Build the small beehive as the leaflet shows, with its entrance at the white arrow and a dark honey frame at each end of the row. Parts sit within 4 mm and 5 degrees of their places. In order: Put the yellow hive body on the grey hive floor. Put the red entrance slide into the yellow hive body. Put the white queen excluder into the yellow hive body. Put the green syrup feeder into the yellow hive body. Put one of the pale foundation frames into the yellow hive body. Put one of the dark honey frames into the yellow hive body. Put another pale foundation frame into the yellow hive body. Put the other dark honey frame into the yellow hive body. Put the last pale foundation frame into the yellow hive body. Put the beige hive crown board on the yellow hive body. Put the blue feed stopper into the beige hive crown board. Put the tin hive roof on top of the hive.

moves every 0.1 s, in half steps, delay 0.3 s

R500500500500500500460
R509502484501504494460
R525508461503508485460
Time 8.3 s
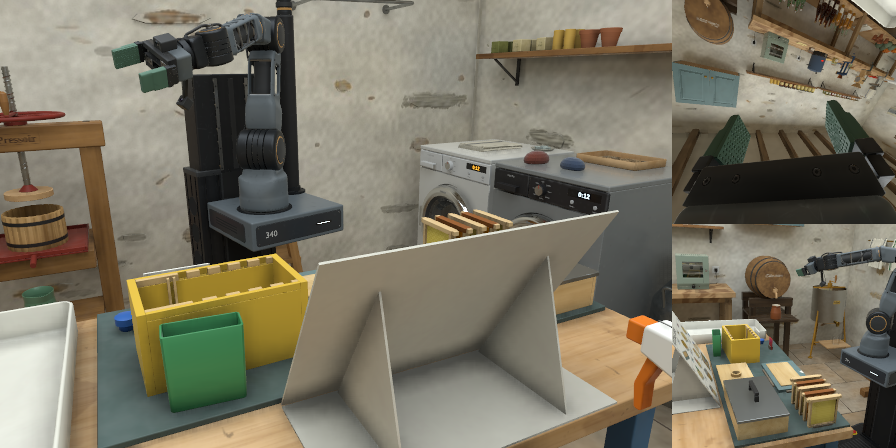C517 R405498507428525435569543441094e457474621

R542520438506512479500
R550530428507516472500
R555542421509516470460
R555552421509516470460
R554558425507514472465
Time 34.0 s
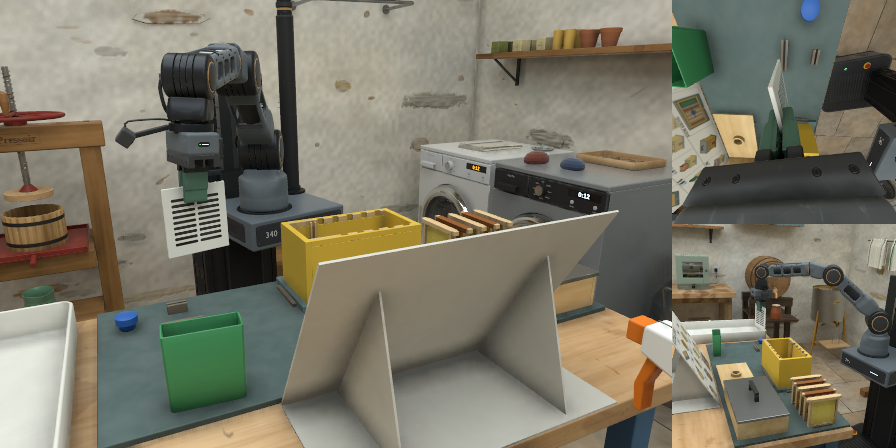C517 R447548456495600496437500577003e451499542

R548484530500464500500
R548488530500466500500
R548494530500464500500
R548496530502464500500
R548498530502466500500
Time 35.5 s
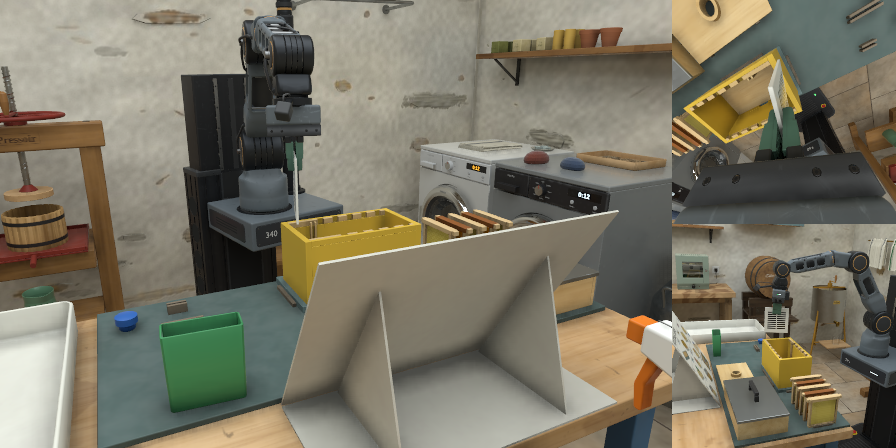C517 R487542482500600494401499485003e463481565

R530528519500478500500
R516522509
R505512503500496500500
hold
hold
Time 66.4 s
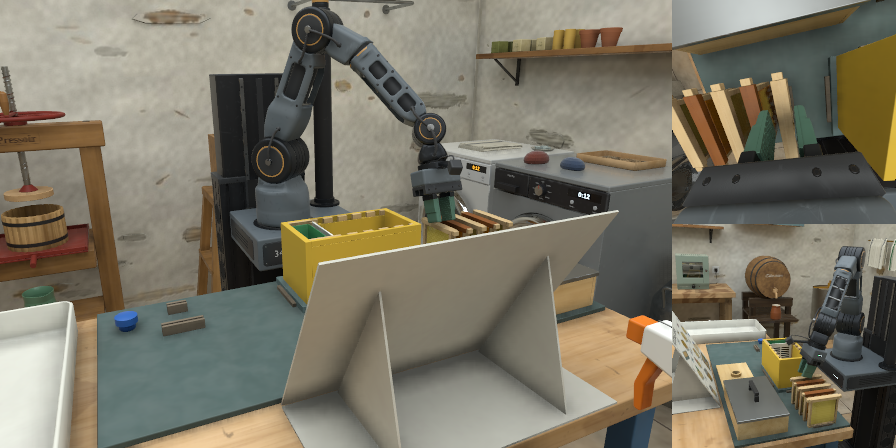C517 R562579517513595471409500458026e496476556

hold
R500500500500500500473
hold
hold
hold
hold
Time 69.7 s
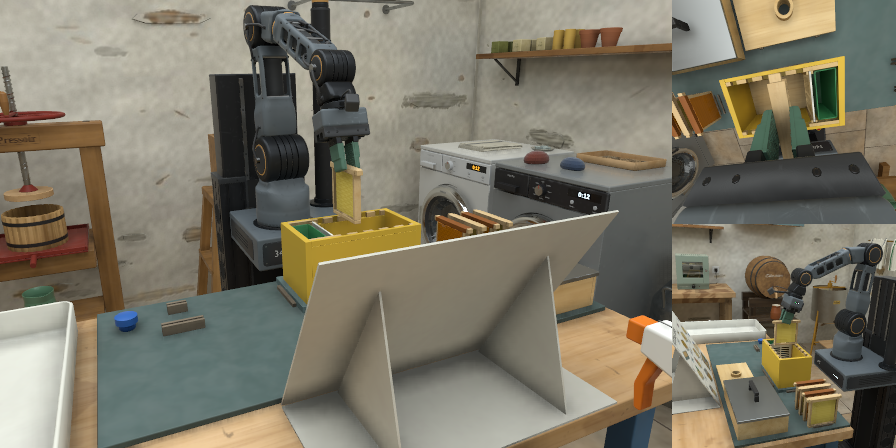C517 R510545492513595471409500459017e464472577

R502524498502500502500
R504550497
R504574497
R500586500
R498580500
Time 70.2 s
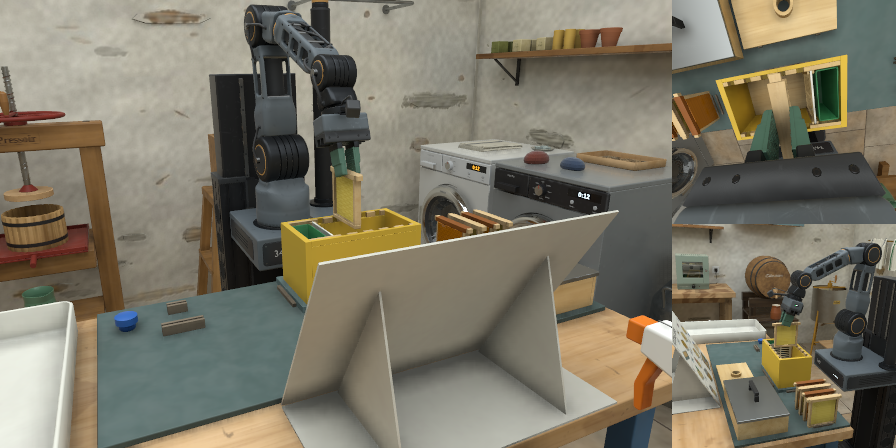C517 R511549492513595472409500459017e465472576

R498566500
R500542500
R500518500
hold
hold
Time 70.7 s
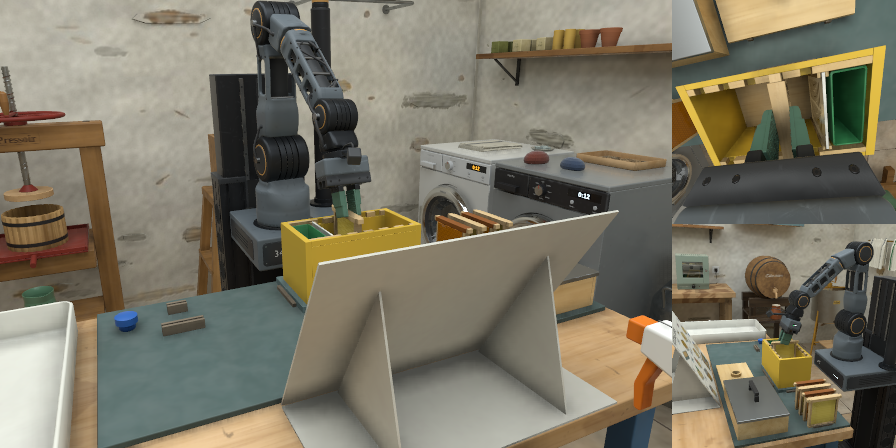C517 R511569492513595472409500459017e471471566

hold
R500508500
R500514502
R500518502
R500516502
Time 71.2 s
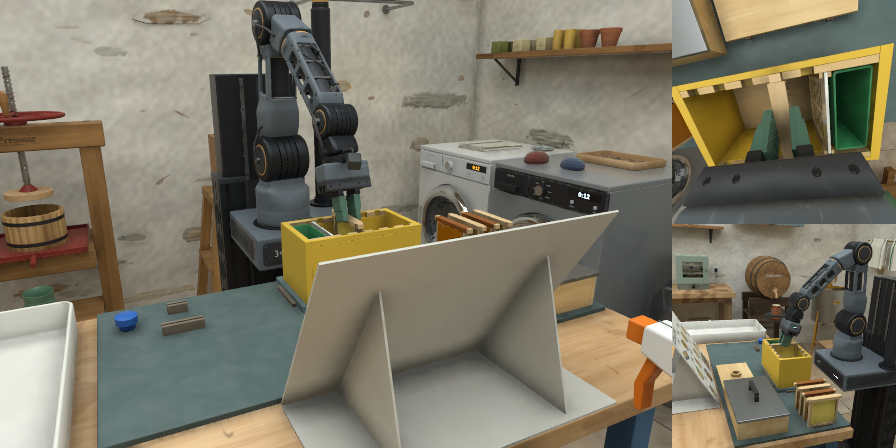C517 R511570492513595472409500459017e471471565

R500512500
R500508500
hold
R498502500
hold
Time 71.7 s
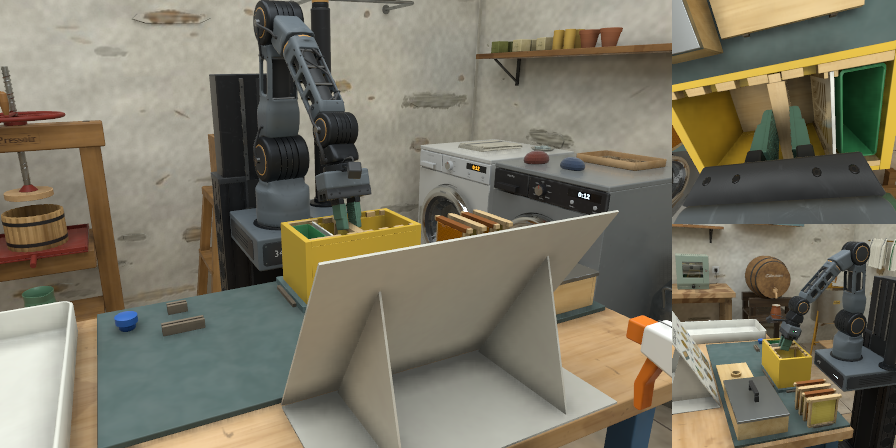C517 R511574492513595472409500459017e473471562

hold
R500502500502500502510
R500502500502500502507
hold
hold
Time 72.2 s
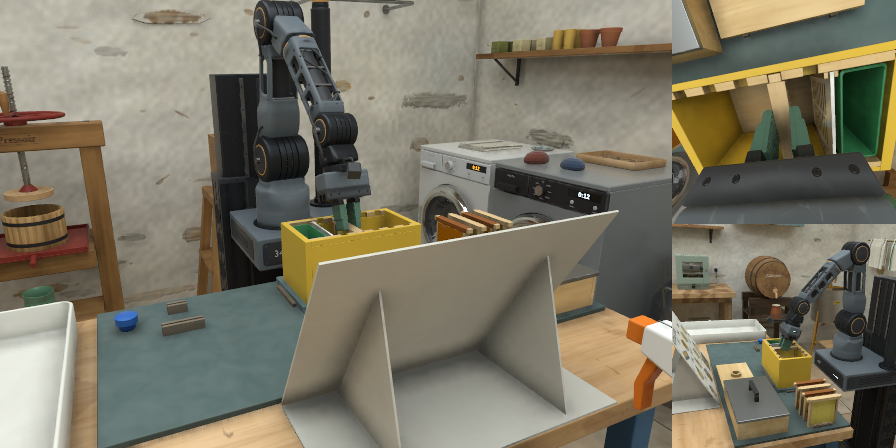C517 R511575492513595472409500459017e473471562

hold
hold
hold
hold
R500476500
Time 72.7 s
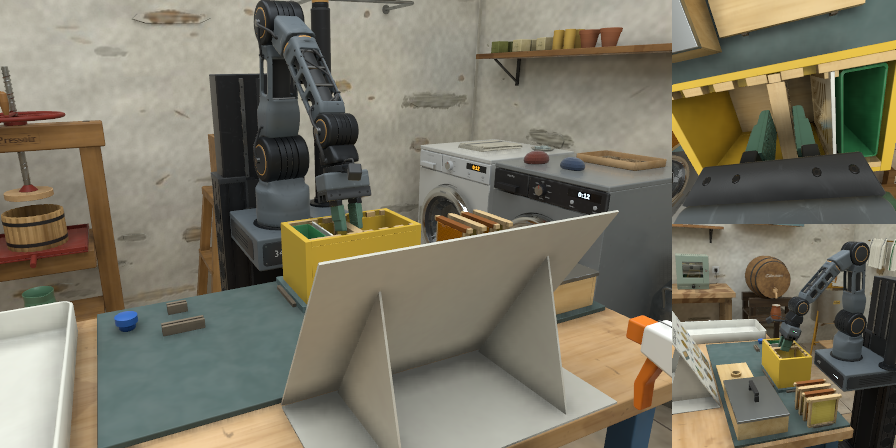C517 R511575492512595473409500459024e473472561

R505452503500500500504
R531448517504500501500
R562460529509500504500
R580476538511500506500
R585488545511500506500
R590494547513500504500
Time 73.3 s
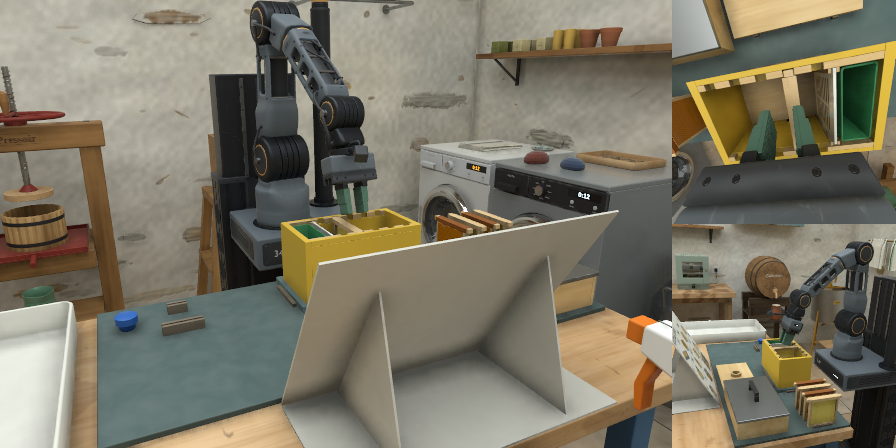C517 R516566495512596475409500459027e471471566

R587498545513500504500
R589502545513500506500
R589504545513500506500
R589508545513500504500
R587514545513498504500
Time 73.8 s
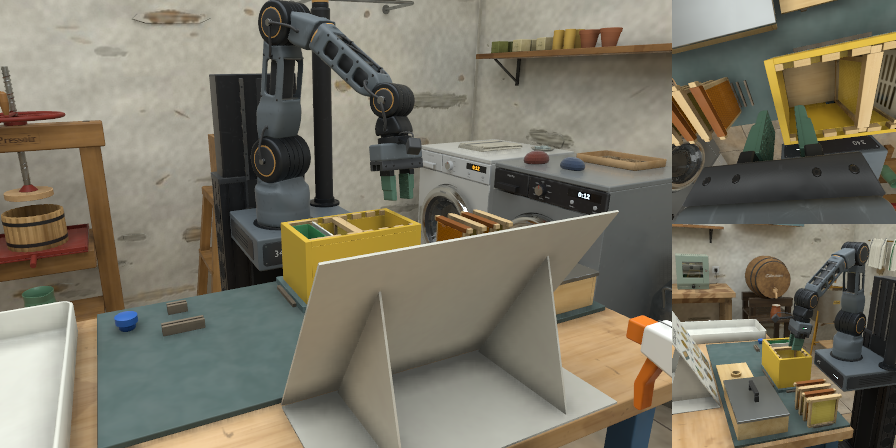C517 R539563507506599485409499459028e477472561

R585524543513498504500
R579536541511500504500
R558548530509500503500
R536554518506500501500
R515538505
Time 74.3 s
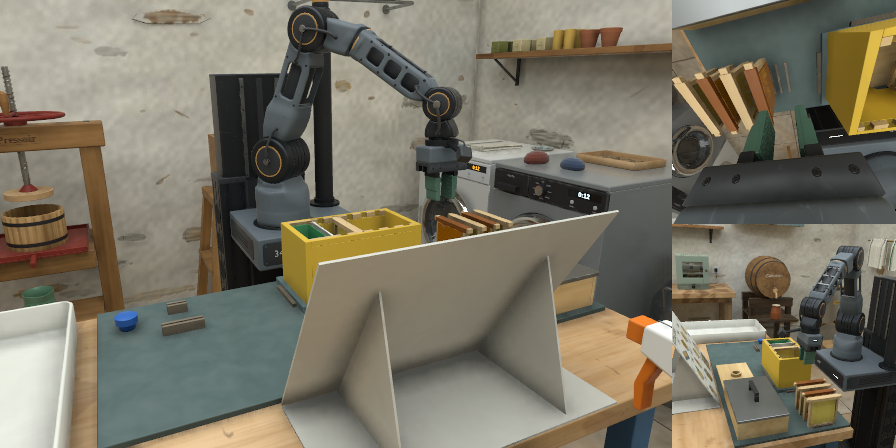C517 R563567518501600497409499458028e494476554

R505518503
hold
R500502500
hold
hold
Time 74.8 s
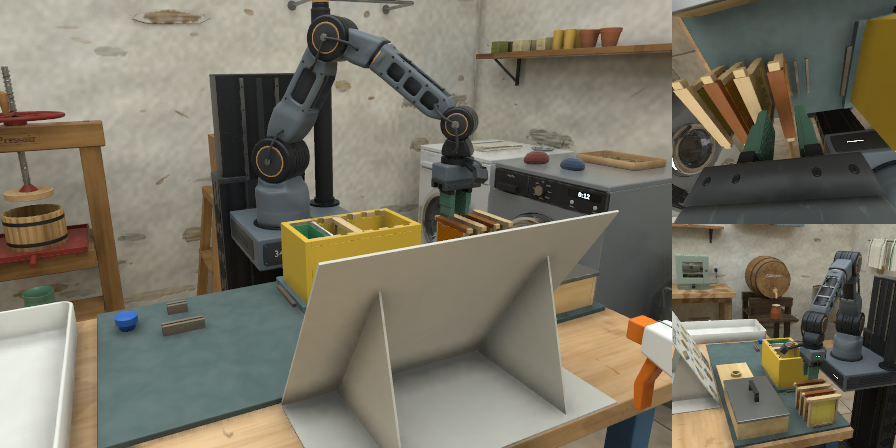C517 R570576522500600500409500459028e505481551

R498512500
R498522500
R498526500
R498522500
R500512500
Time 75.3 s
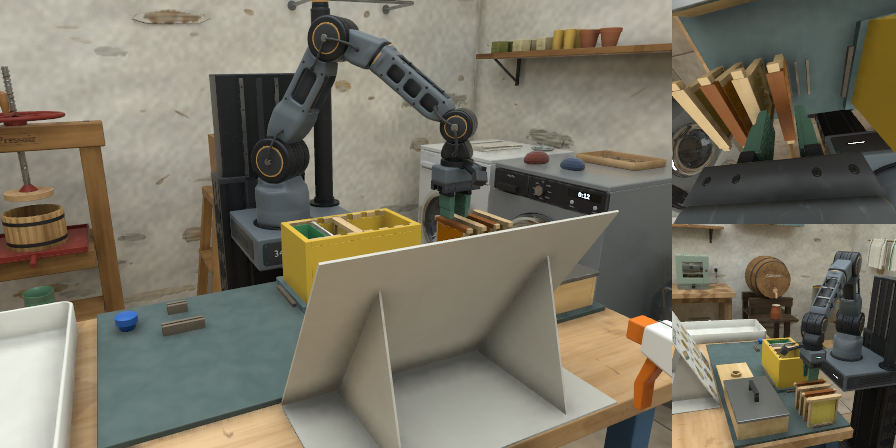C517 R570578522500600500409500459028e505481551

hold
hold
R500498500500500500472
hold
hold
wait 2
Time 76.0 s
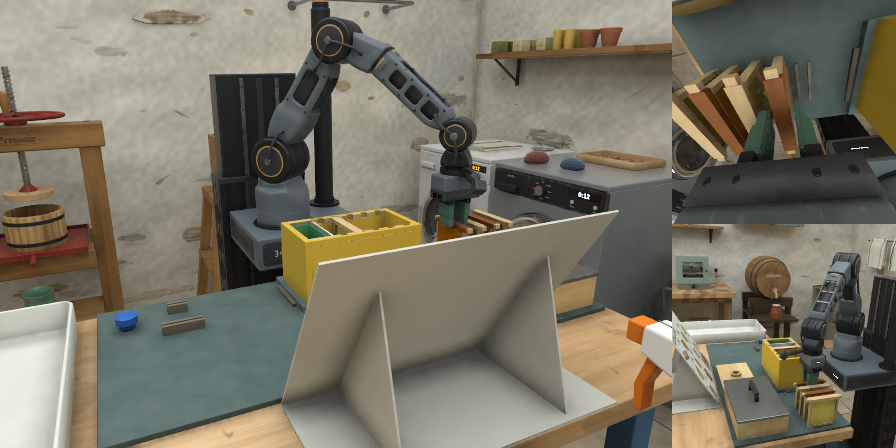C517 R570581522500600500409500459028e507482550

hold
hold
hold
R498478500
R498450500
R496422499
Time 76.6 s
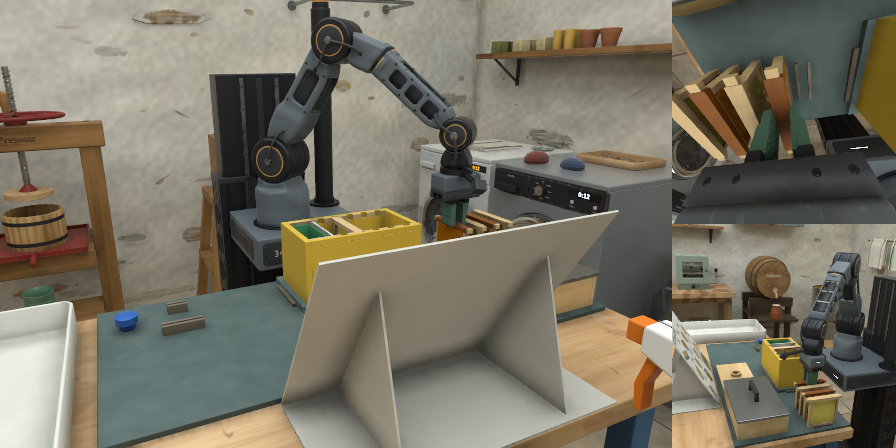C517 R570581522500600500409500459017e507482550

R491404496
R482398491
R471402487
R458408479
R444420472
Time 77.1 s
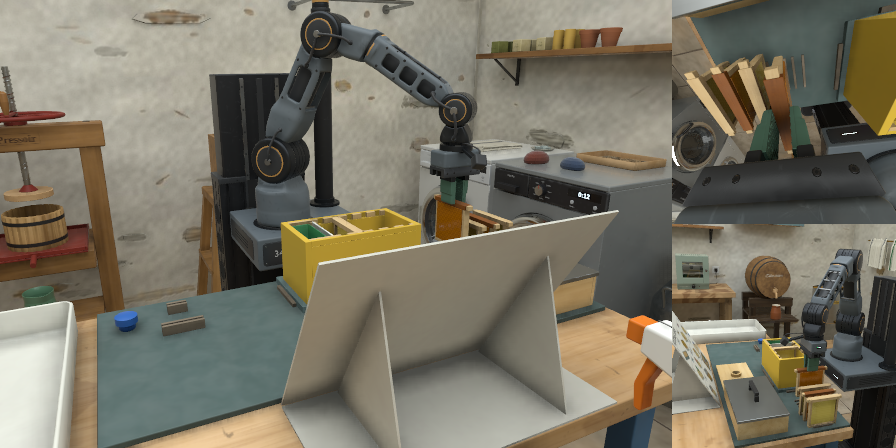C517 R569566522500600500409500459017e500478553

R428434464
R418450460
R413466459
R409478456
R404490454
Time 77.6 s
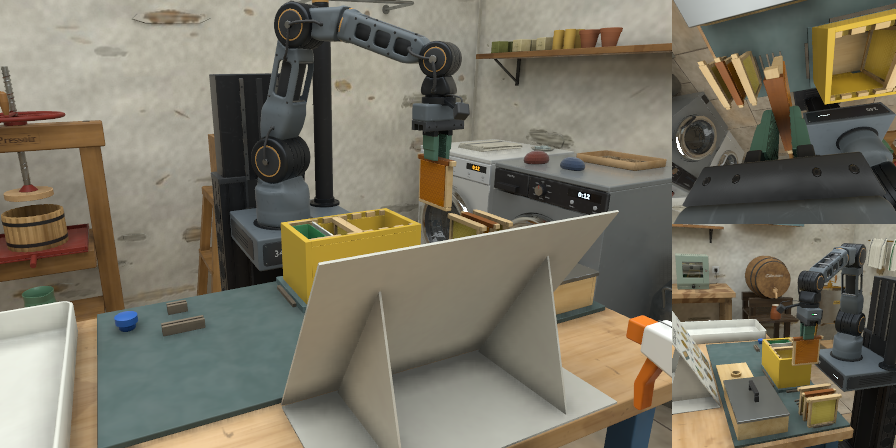C517 R555542515500600500409500459017e485473558

R404498454
R404502454
R404504454
R404508454
R407512456
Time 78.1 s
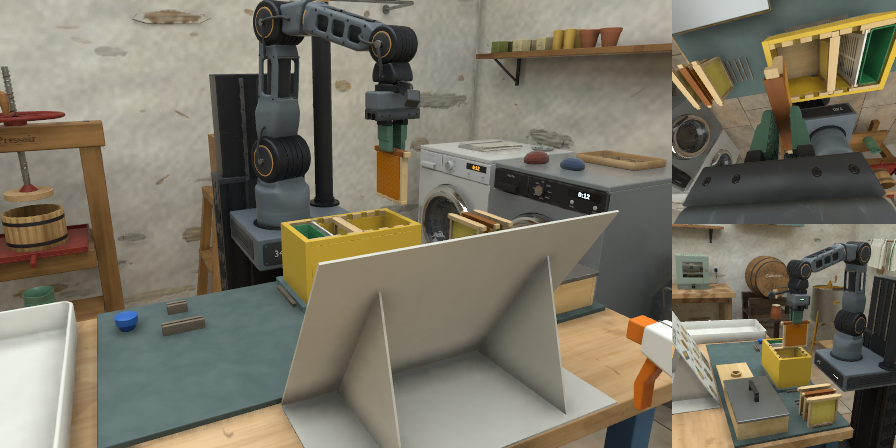C517 R530537504501600500409501459017e473471564

R426524463
R446532473
R471526485
R491514496
hold
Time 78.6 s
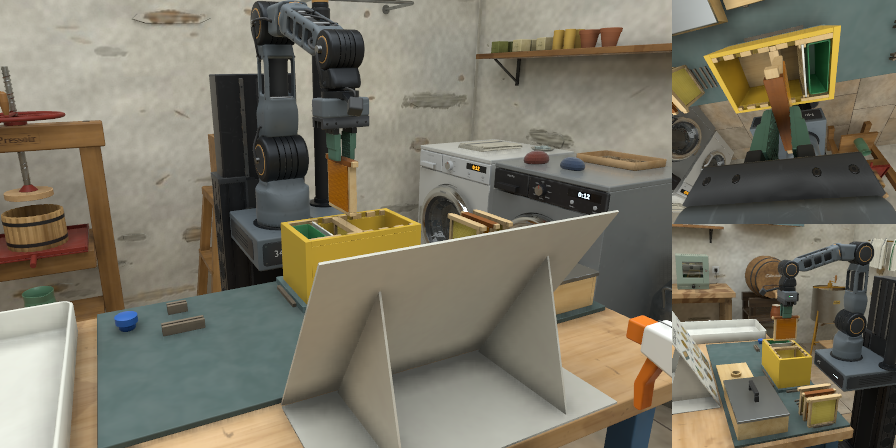C517 R506540492501600500409501459017e470471566

hold
hold
R500524500
R500550500
R502572498
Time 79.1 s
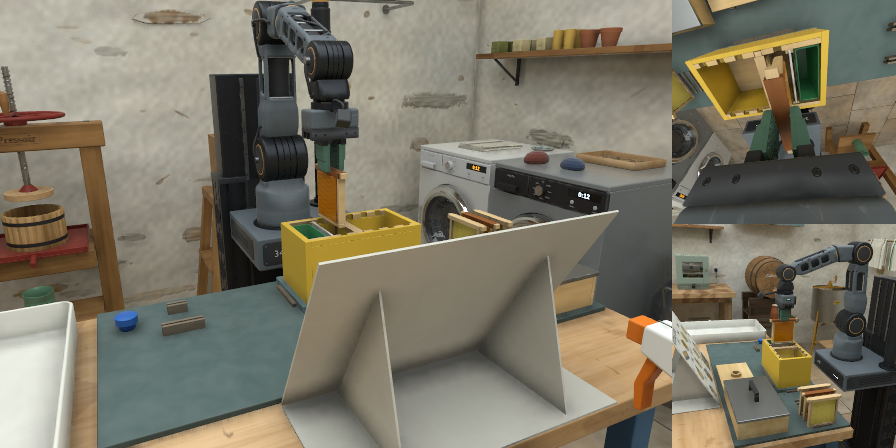C517 R502544490500600500409500459017e471471565

R500582500
R500578500
R500564500
R500540500
R500516500
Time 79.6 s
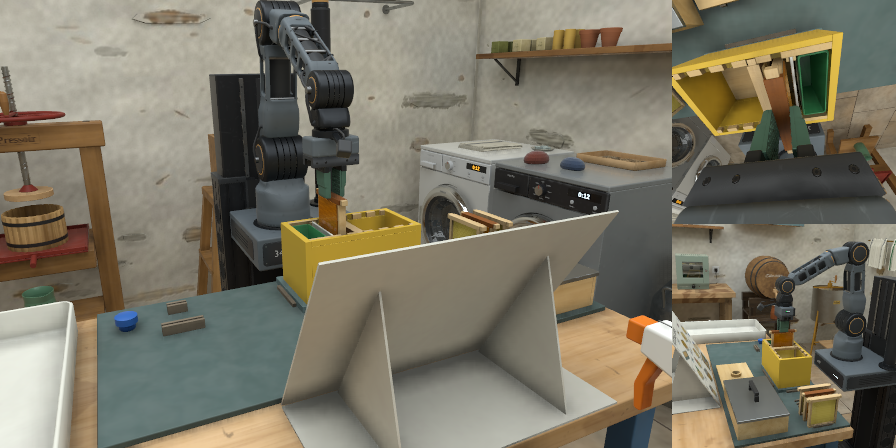C517 R502559490500600500409500459017e473472560

hold
hold
R498504502
R498510502
R500512500
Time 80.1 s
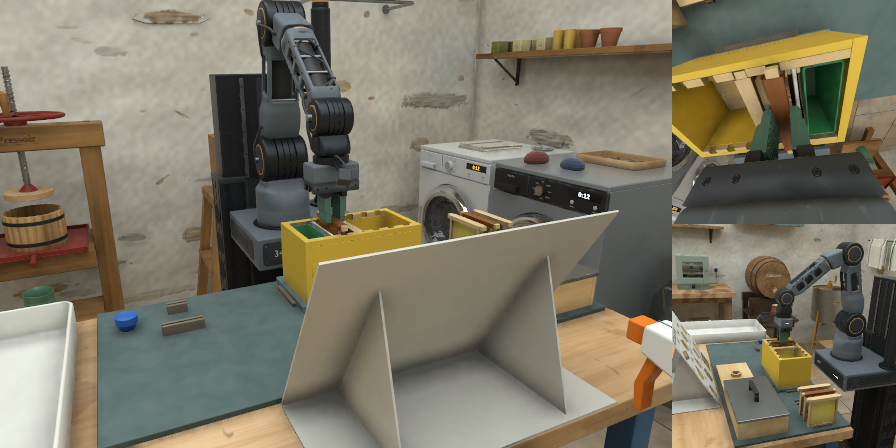C517 R502569490500600500409500459017e475472555

R500512500
R500510500
R500506500
hold
hold
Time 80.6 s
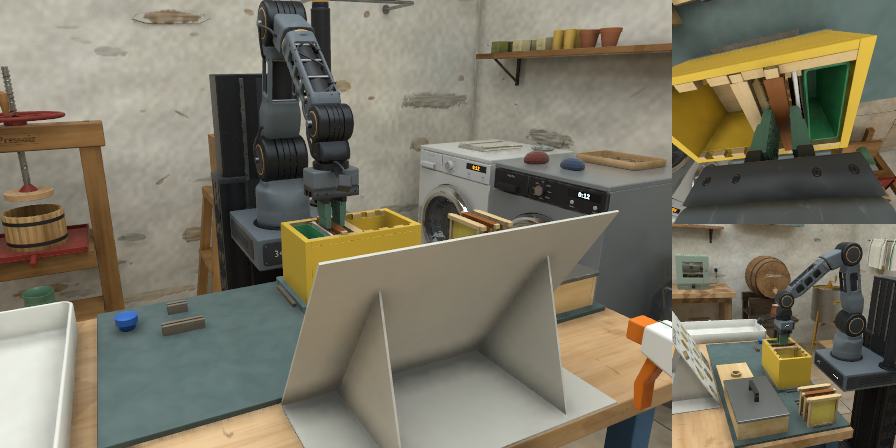C517 R502572491500600500409500459017e476473554

hold
R500500500500500500510
R500500500500500500509
hold
hold
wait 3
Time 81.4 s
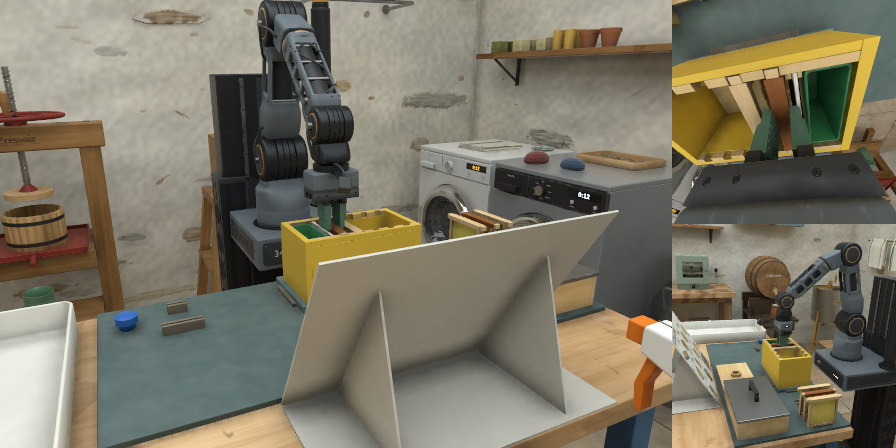C517 R502573491500600500409500459017e476473553

hold
R498492500
R505482503
R531472515496500499500
R562468527493500497500
R584474538491500496500
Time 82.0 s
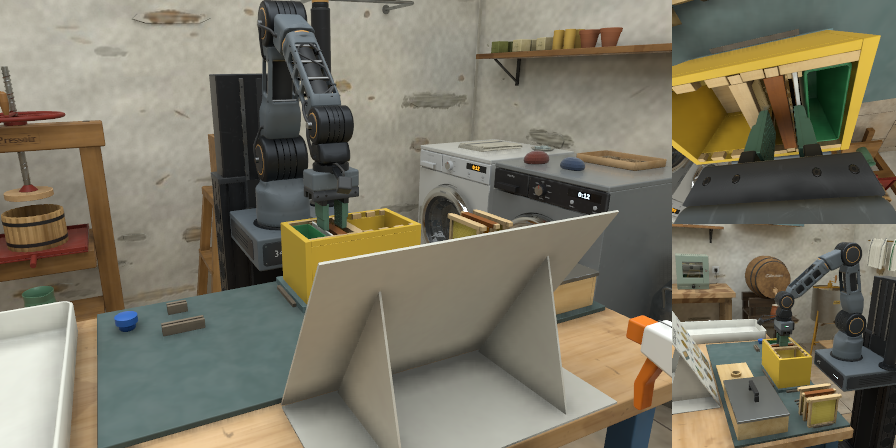C517 R502572491500600500409500459026e476473554

R593486540489500494500
R595492542489500494500
R595494544491500494500
R595498544491500494500
R597500541489500494500
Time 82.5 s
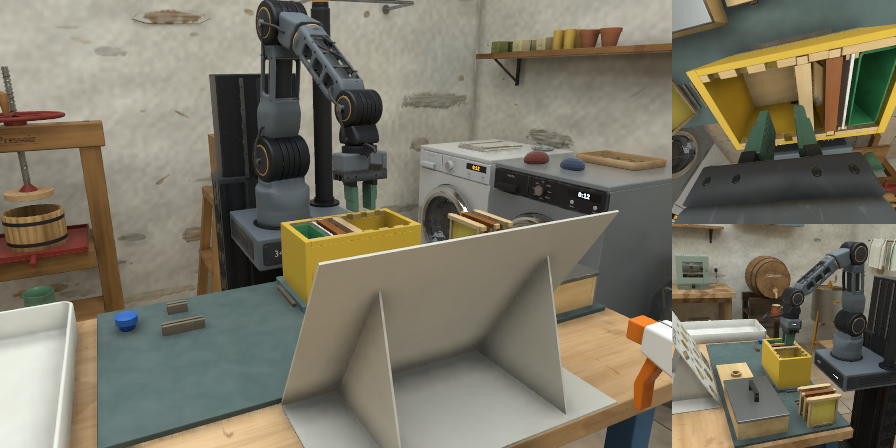C517 R520565498503600493409499459026e475472560

R597502543489500494500
R597502543491500494500
R597504543491498494500
R595510542489498494500
R595516542489500494500
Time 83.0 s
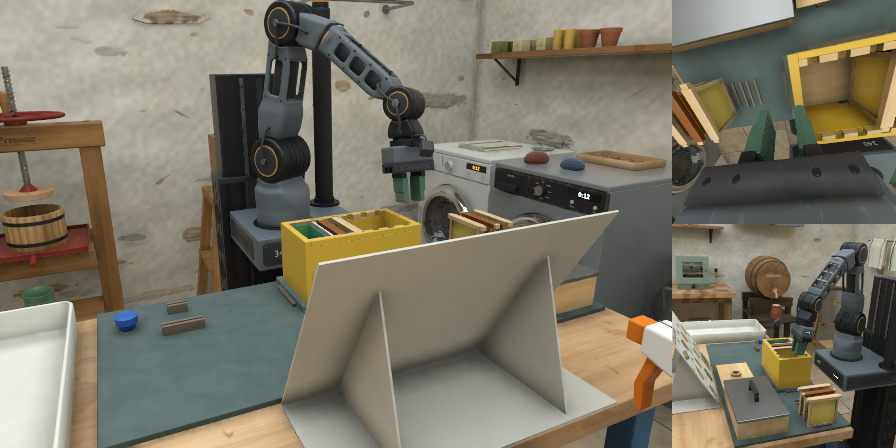C517 R546565510507598482409499459026e482473559

R593522540491500494500
R573536532493500495500
R549546522495500497500
R524534510497500496500
R509516503
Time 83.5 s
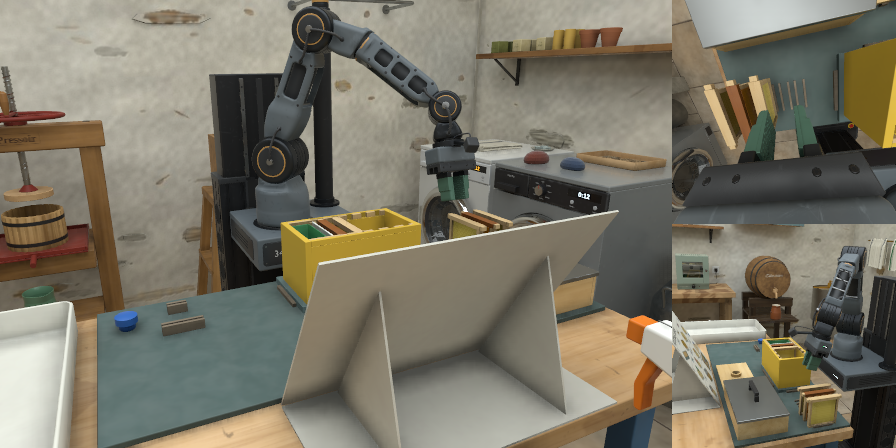C517 R572568521512596473409499459026e497477557

R500504500
hold
hold
hold
R500514500
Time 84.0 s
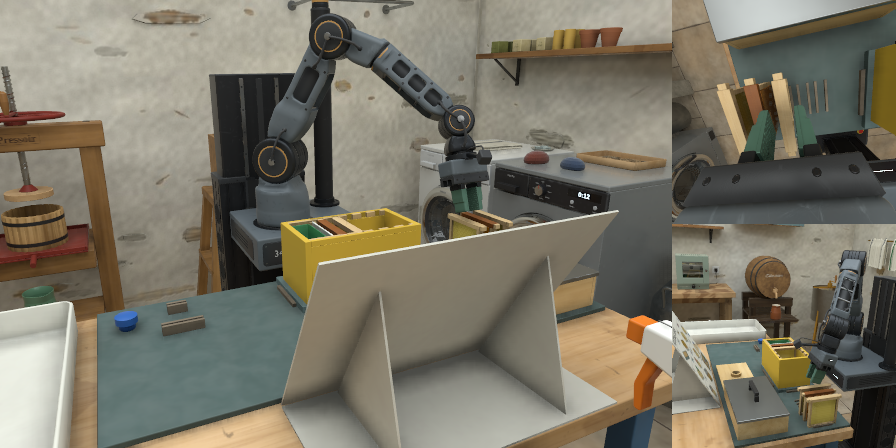C517 R579575524513595470409500459026e505480557

R500530500
R500534500
R500528500
R500518500
hold
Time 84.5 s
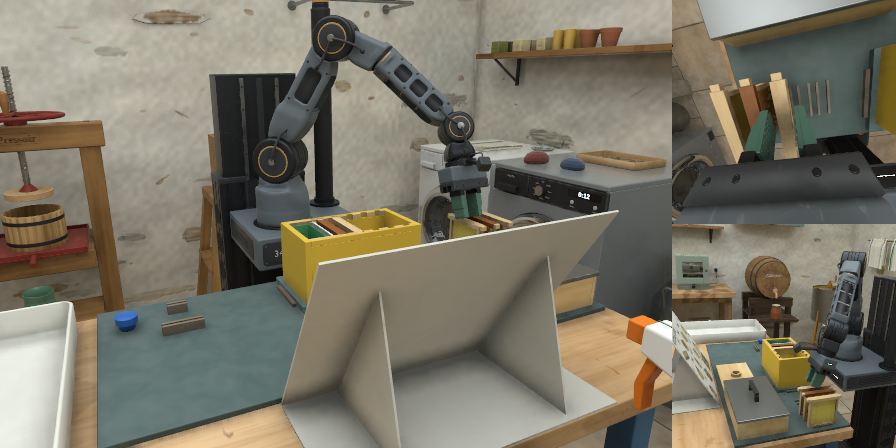C517 R579579524513595471409500459026e506481557

hold
R498498500498500500474
hold
R500500500
hold
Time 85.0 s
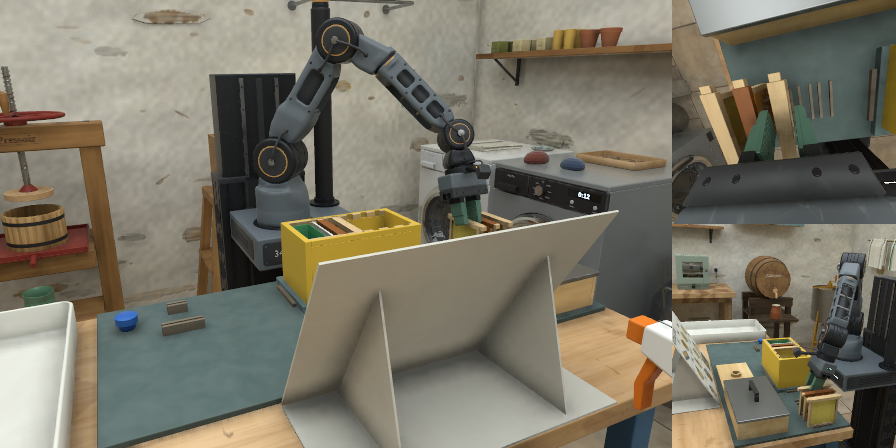C517 R579582524513595470409500459026e509482556

hold
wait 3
R500476500
R500450500
R496420499
R491402496
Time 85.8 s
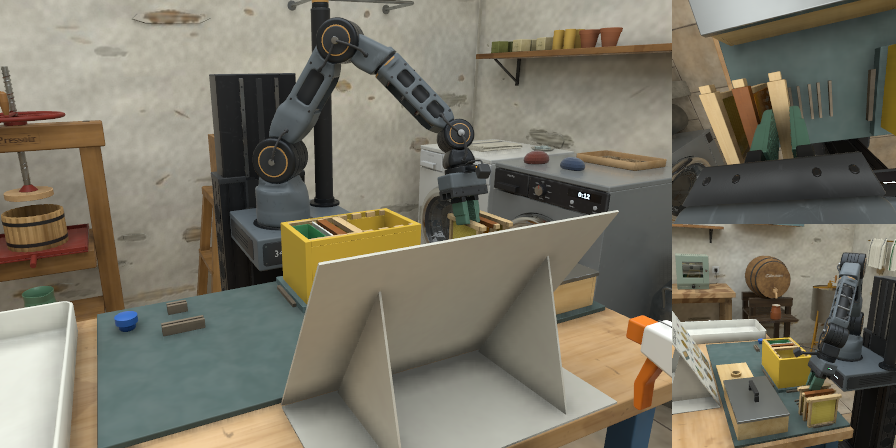C517 R579582524513594470409499459017e509482556

R480396491
R471396487
R455408478
R440420470
R424436463
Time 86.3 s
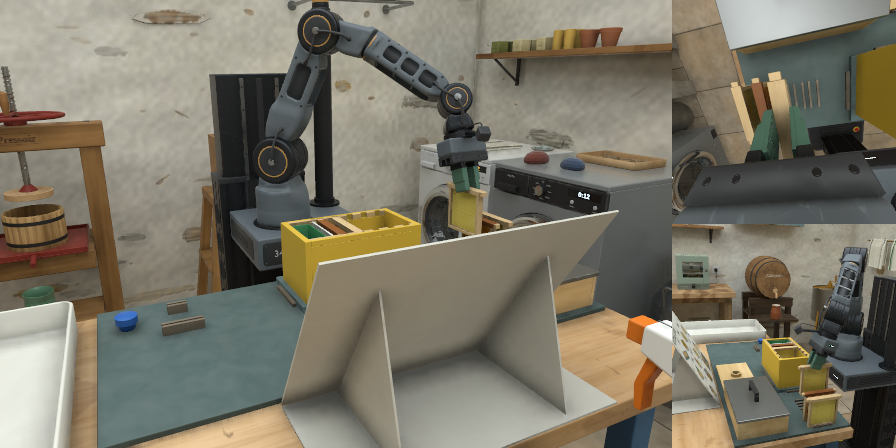C517 R577560523513594470409500458017e496476559

R413454459
R406474454
R404488452
R402496453
R400502451500500502500
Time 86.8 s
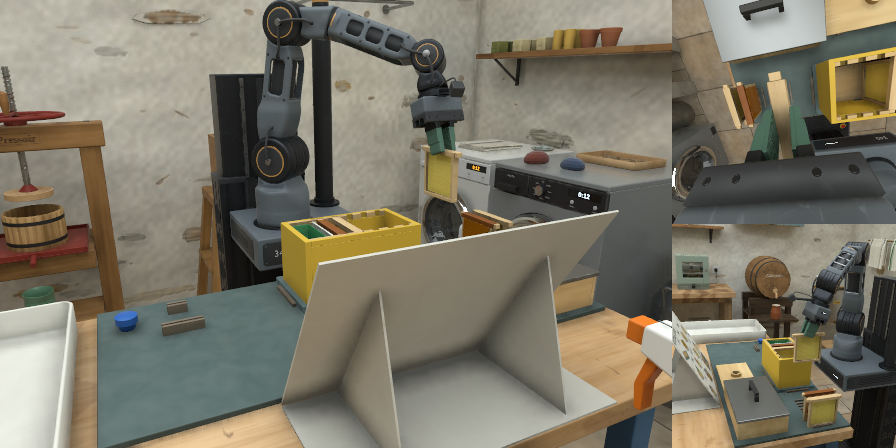C517 R559540515514594470409500458017e477472563

R402508453
R404514452
R420526462500502500500
R440536472
R469526485
